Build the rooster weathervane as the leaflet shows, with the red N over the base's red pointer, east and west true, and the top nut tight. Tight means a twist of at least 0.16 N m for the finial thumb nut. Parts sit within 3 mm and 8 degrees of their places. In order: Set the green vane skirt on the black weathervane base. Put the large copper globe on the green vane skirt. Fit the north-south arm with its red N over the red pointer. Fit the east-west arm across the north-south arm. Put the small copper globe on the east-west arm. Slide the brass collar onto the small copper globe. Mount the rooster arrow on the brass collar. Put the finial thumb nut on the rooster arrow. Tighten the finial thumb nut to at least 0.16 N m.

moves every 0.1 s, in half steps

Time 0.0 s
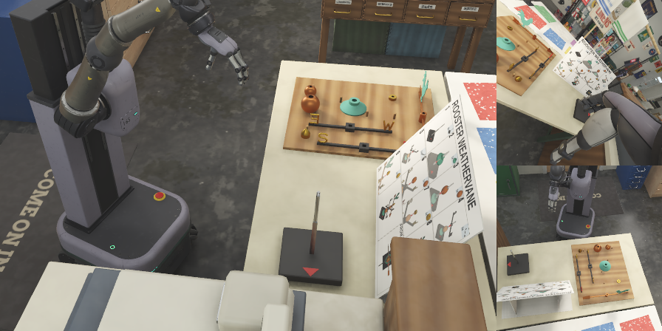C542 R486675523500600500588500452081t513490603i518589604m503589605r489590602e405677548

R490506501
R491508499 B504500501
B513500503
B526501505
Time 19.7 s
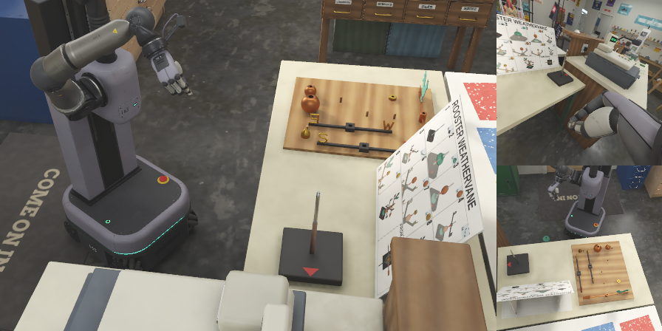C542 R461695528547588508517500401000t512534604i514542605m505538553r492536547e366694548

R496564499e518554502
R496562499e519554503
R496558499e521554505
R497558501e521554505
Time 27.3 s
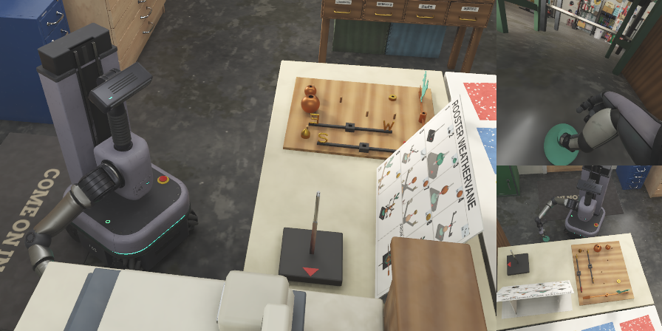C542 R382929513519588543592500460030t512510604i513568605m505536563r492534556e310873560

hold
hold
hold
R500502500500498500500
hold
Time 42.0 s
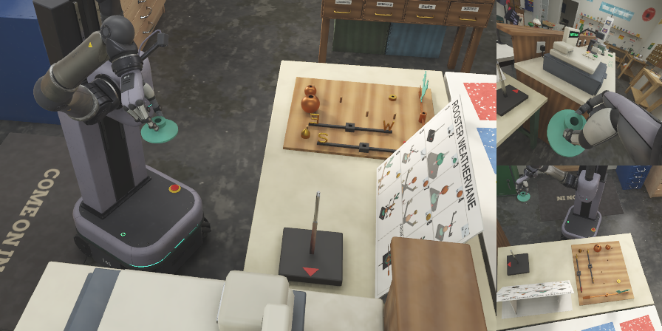C542 R450678480547588493484500401016t512519604i513558605m506537554r492536548e380691522

B566490530
R518502505501500503500 B568490531
B568490531
B566491529
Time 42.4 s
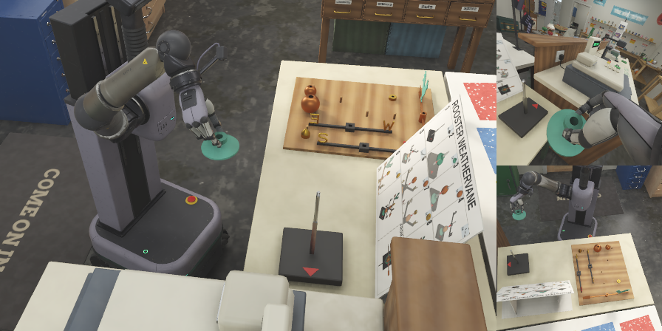C542 R483678466547588497493500400016t513519605i513558605m506537554r492536548e412690504

B562492527
B556492525
B547493521
B538494517
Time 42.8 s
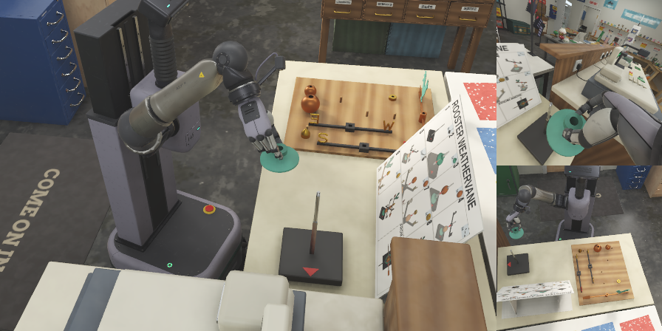C542 R513679457547588501501500400016t513519605i513558605m506537554r492536548e438690490

B528495512
B517497508
hold
hold
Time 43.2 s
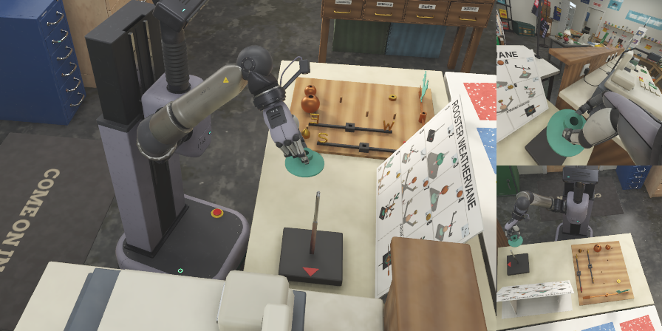C542 R526679454547588502504501400016t513519605i513558605m506537554r492536548e447690485

hold
hold
hold
hold
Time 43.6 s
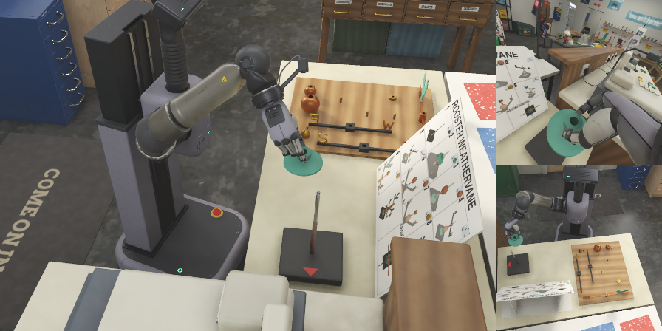C542 R525678454547588502504500400016t513519605i513558605m506537554r492536548e447690485

hold
R507506490500502500500
R518516476500504500500
R528526461500506500500
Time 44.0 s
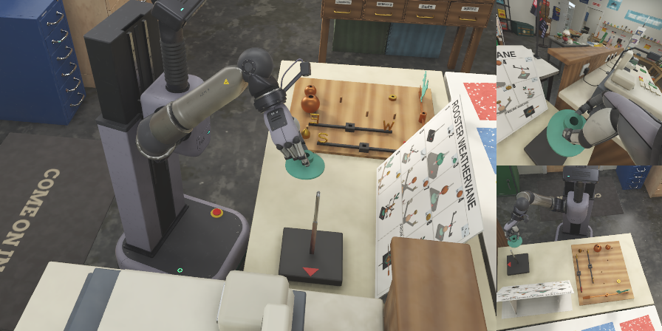C542 R527680452547588502503501400016t513519605i513558605m506537554r492536548e448691485

R534532453499508502500
R530530455t499508498
R525526464
R515516478498502499500
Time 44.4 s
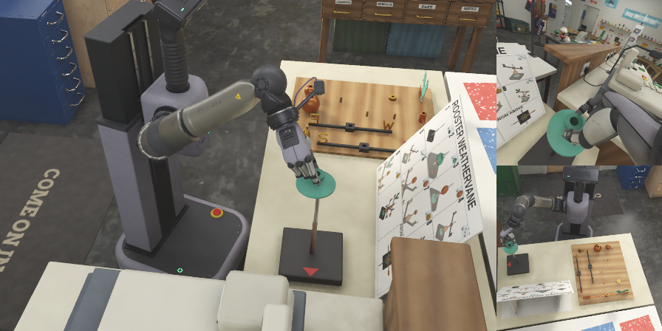C542 R532685444546589500500500400016t512519604i513558605m506537554r492536548e452692485

hold
hold
Rt502508499
hold
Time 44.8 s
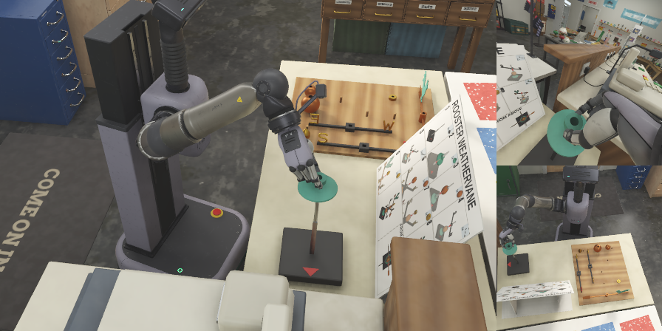C542 R532686443547588500499500400016t512519604i513558605m506537554r492536548e453693485

hold
hold
hold
hold
R501496506
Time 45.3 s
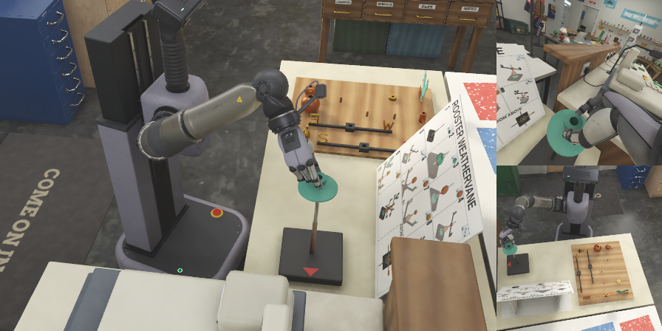C542 R532686443547588500499500400016t513519605i513558605m506537554r492536548e453693485

R503494507
hold
hold
hold
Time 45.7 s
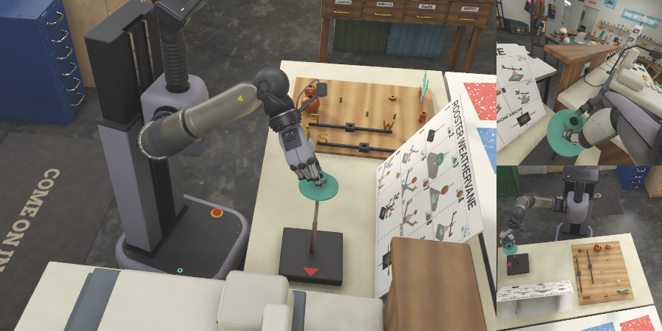C542 R533686444547588500499500400016t513519605i513558605m506537554r492536548e453692485

R501504503502500501500
R502512501501500503500
R504520501
R503522499501500503500
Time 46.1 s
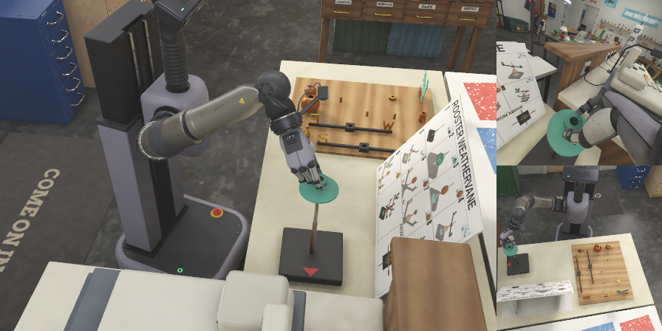C542 R533688444546589500499500400016t513519605i513558605m506537554r492536548e453693485

R502526501
R499532502
R499544504
R499556502e474530470
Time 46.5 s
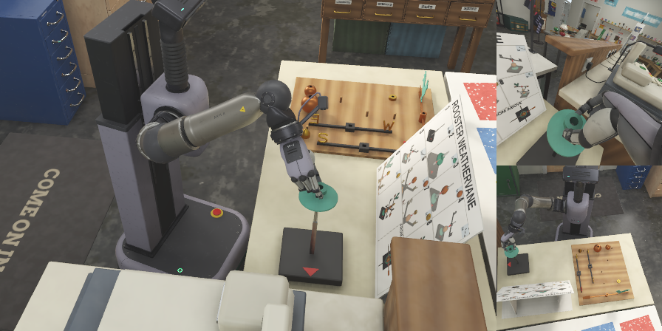C542 R533693444545589500499501400016t513519605i513558605m506537554r492536548e451695482

R498570503e470538465
R499580502
R498578503
R501572503
